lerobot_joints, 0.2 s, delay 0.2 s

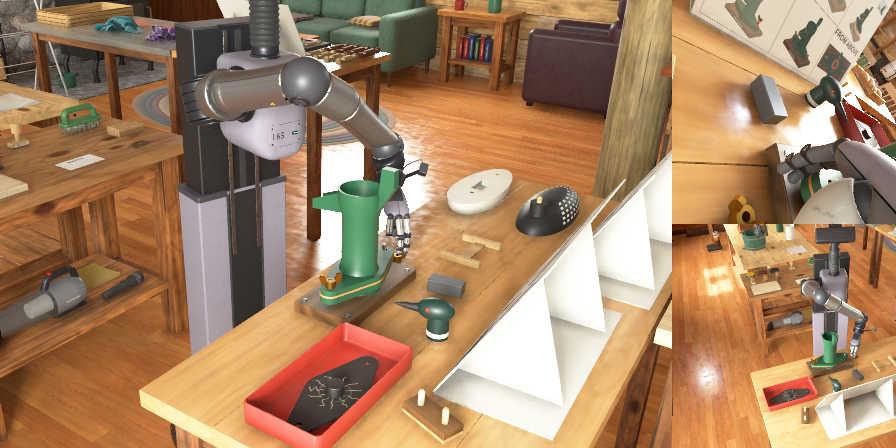R joints 111 -7 57 106 -103 -80 144, 402 93 50, 0 0 -100, 86 -52 0, 68, tips 12 0 104, 20 80 105, 5 82 106, -8 34 56. Torso joints 728. Base. Camera 1395 -892 712, -71 58 -41, 63 78 2
{"j1.pos": 110.5, "j2.pos": -7.0, "j3.pos": 56.9, "j4.pos": 105.8, "j5.pos": -102.9, "j6.pos": -80.1, "j7.pos": 144.3, "grip.pos": 85, "thumb_x.pos": 12.5, "thumb_y.pos": 0.0, "thumb_z.pos": 104.4, "index_x.pos": 20.1, "index_y.pos": 79.6, "index_z.pos": 105.4, "middle_x.pos": 5.4, "middle_y.pos": 82.2, "middle_z.pos": 105.6, "ring_x.pos": -8.2, "ring_y.pos": 33.7, "ring_z.pos": 55.6, "t1.pos": 727.8, "forward.pos": 0.0, "left.pos": 0.0, "turn_left.pos": 0.0}

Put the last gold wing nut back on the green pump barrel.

{"j1.pos": 106.8, "j2.pos": -9.0, "j3.pos": 53.1, "j4.pos": 103.9, "j5.pos": -106.2, "j6.pos": -77.6, "j7.pos": 147.2, "grip.pos": 49, "thumb_x.pos": 12.7, "thumb_y.pos": 13.6, "thumb_z.pos": 104.4, "index_x.pos": 20.1, "index_y.pos": 64.5, "index_z.pos": 105.4, "middle_x.pos": 5.4, "middle_y.pos": 64.9, "middle_z.pos": 105.5, "ring_x.pos": -8.4, "ring_y.pos": 33.9, "ring_z.pos": 56.2, "t1.pos": 727.8, "forward.pos": -0.1, "left.pos": 0.0, "turn_left.pos": 0.0}
